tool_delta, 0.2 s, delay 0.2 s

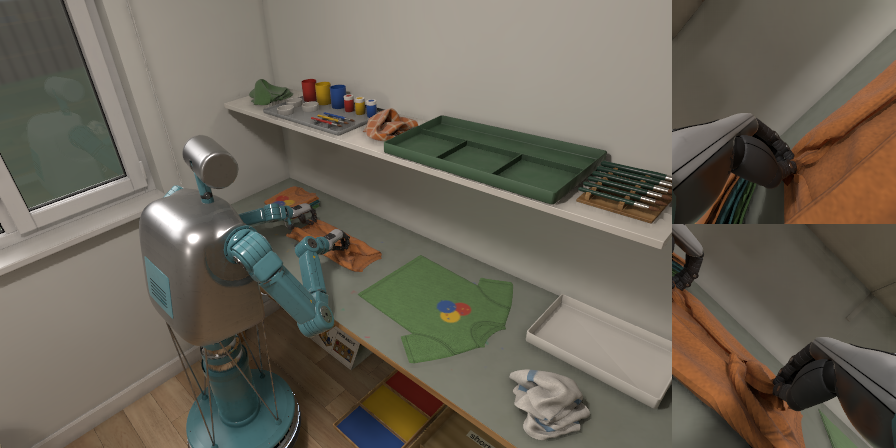R -63 1021 1477, 36 85 38, 59 -52 62, 0, tips 16 45 122, 21 55 125, 5 54 125. L -199 1046 1733, 34 89 32, -65 46 -60, 0, tips 17 -43 122, 21 -57 126, 5 -55 124. Base. Camera 1875, -5 52 85, 100 9 0

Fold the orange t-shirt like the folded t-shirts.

R502493500499500500500t505532481i499475487m500488493 L499500500t504467480i498528486m500512494 B500500500
